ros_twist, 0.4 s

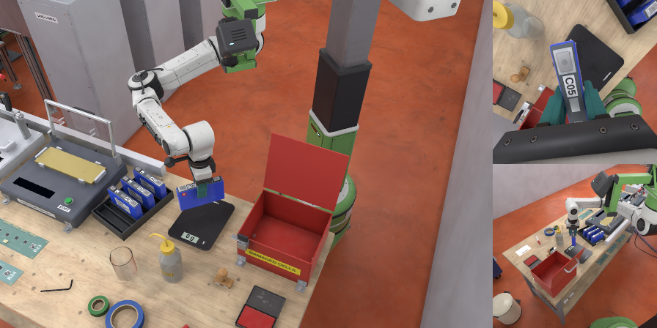R 610 372 238, 7 0 -100, 1 -100 0, 31. Camera 766 1249 1271, -23 -65 -72, -94 34 0

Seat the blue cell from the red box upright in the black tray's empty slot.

twist: {linear: {x: 0.216, y: -0.114, z: -0.021}, angular: {x: 0.00, y: 0.02, z: -0.79}}
gripper: {position: 0.015}
